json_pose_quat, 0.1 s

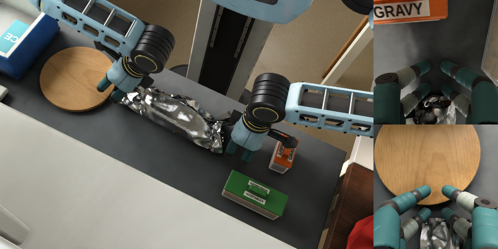R 319 -165 30, 0 -44 -90, -100 3 -2, 14, tips 19 -14 131, 19 16 131, -19 15 131, -19 -15 131. L 321 160 24, 0 0 -100, 100 -3 0, 13, tips 18 14 131, 19 -15 131, -19 -16 131, -19 16 131. Base. Camera 721 120 834, -43 -10 -90, -42 90 11
{"right": {"position": [0.319, -0.165, 0.030], "rotation": [0.157, 0.678, -0.699, 0.164], "gripper": 0.014, "thumb": [0.019, -0.014, 0.131], "index": [0.019, 0.016, 0.131], "middle": [-0.019, 0.015, 0.131], "ring": [-0.019, -0.015, 0.131]}, "left": {"position": [0.321, 0.160, 0.024], "rotation": [0.002, -0.716, -0.698, 0.001], "gripper": 0.013, "thumb": [0.018, 0.014, 0.131], "index": [0.019, -0.015, 0.131], "middle": [-0.019, -0.016, 0.131], "ring": [-0.019, 0.016, 0.131]}, "base": [0.000, 0.000, 0.000]}

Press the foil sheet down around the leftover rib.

{"right": {"position": [0.319, -0.165, 0.028], "rotation": [0.156, 0.679, -0.699, 0.163], "gripper": 0.008, "thumb": [0.019, -0.011, 0.130], "index": [0.019, 0.011, 0.129], "middle": [-0.019, 0.010, 0.129], "ring": [-0.019, -0.010, 0.129]}, "left": {"position": [0.321, 0.160, 0.021], "rotation": [0.001, -0.716, -0.698, 0.000], "gripper": 0.007, "thumb": [0.018, 0.011, 0.130], "index": [0.019, -0.010, 0.129], "middle": [-0.019, -0.011, 0.129], "ring": [-0.019, 0.011, 0.129]}}
